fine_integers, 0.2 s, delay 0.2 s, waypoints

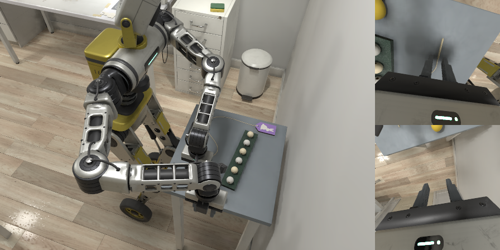R 454 -388 172, 0 0 -100, 100 2 0, 42. L 356 -178 25, 0 0 -100, -100 -2 0, 22. Base. Camera 534 -743 1021, -23 59 -77, 93 36 0
45411,-38774,17230,22010,22411,-34,4187,35578,-17803,2486,22385,-22009,-42,2181,0,0,0

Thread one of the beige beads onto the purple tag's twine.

45414,-38771,17230,22010,22411,-35,4187,35662,-17687,1597,22284,-21976,-60,2181,4,0,-3
